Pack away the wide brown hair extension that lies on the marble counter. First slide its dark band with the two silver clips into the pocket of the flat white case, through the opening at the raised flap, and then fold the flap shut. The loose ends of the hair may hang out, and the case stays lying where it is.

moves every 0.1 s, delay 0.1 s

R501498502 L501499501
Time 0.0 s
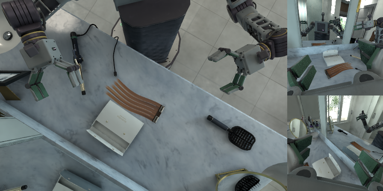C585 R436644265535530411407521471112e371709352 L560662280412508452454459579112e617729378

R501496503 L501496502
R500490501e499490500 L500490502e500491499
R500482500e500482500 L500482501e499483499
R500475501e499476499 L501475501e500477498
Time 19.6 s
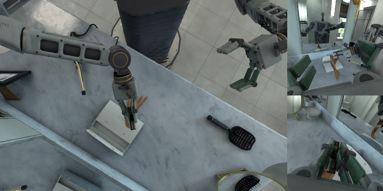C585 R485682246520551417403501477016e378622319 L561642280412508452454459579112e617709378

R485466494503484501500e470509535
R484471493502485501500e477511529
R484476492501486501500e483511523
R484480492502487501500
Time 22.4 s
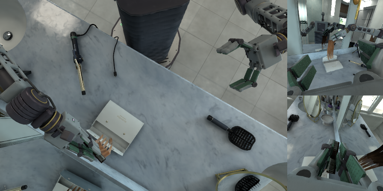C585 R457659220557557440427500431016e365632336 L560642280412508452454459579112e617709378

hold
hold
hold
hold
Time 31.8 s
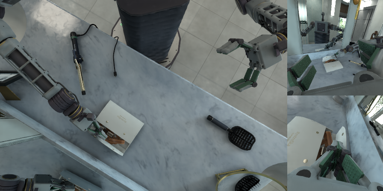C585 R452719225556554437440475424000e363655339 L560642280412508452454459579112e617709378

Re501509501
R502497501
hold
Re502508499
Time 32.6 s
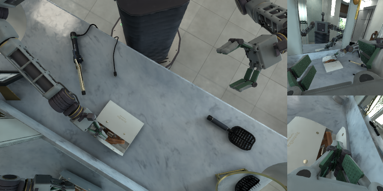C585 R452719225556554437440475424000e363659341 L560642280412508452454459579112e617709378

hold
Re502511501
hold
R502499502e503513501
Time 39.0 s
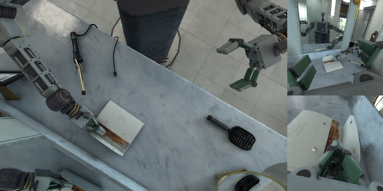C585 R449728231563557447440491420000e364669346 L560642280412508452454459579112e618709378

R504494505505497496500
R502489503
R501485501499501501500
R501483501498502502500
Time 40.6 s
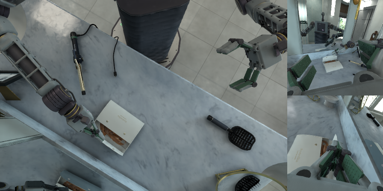C585 R452705225553556437426494433000e363663343 L560642280412508452454459579112e618709378

R489500474504508497500
R491510478503506498500
R497519488501504499500
R504518500
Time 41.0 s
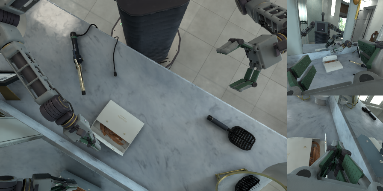C585 R448709215550558435421500439000e368672339 L560642279412508452454459579112e618709378

R509512510
R513504518
R515500523500500500500
R516502524
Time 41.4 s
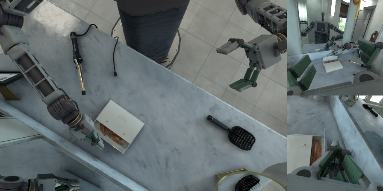C585 R452714219549557434420500440000e367672341 L560642280412508452454459579112e618709378

R516506522
R514511520
R512513517
R509513513
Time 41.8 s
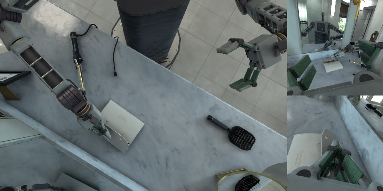C585 R459718228549557434420500440000e366673344 L560642280412508452454459579112e618709378

R506511509
R504508506
R502506504
hold
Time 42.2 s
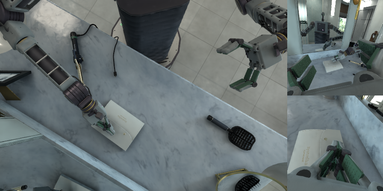C585 R461723231549557434420500440000e367676345 L560642280412508452454459579112e618709378

hold
hold
R498489509501501501504
R495476516501503501533
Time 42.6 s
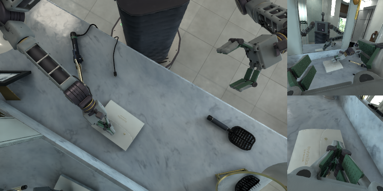C585 R460722232548558434419500441000e366674345 L560642280412508452454459579112e618709378

R493468521501505500500
R493469525501506500500
R495474523500506500540
R497482517500504500536
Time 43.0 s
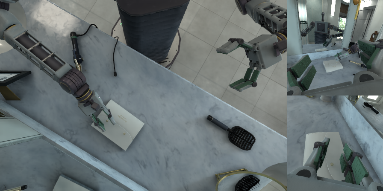C585 R458709242543558431415500448048e360657349 L560642280412508452454459579112e618709378

R497486513500503501500
R497488512500503501500e500452493
R498488513500502500500e502451494
R497486513500502500500e503459498
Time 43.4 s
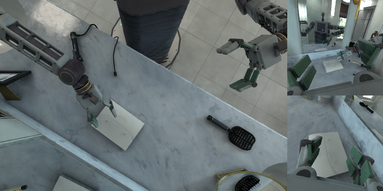C585 R457705246540558429413500451076e360637346 L560642279412508452454459579112e617708378

R496487514500503500500
R496485517500504500537
R495479522500505500500
R494475526500506500500
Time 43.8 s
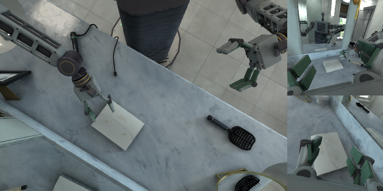C585 R455696255535558426409500458095e361622350 L560642280412508452454459579112e617708378

R496480521500505500500
R498490510
hold
hold
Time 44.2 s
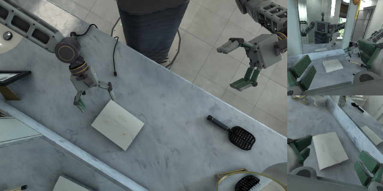C585 R454693259532558425408500461112e362614354 L561642280412508452454459579112e617708378

hold
hold
hold
R500497503
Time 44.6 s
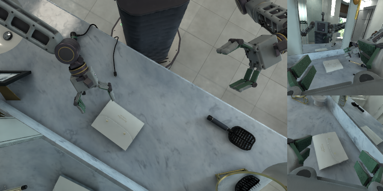C585 R454693258532558425408500461112e362614354 L560642280412508452454459579112e617708378

hold
hold
hold
hold
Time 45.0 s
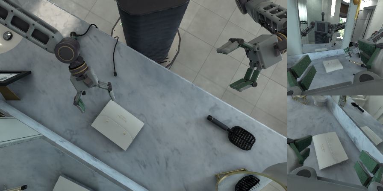C585 R454693259532558425408500461112e362614354 L560642280412508452454459579112e617708378

hold
hold
hold
hold
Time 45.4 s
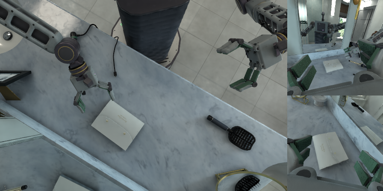C585 R454693259532558425408500461112e362614354 L560642280412508452454459579112e617708378

hold
hold
hold
hold
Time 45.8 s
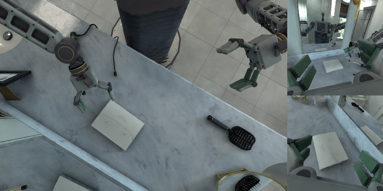C585 R454693259532558425408500461112e362614354 L560642280412508452454459579112e617708378

done
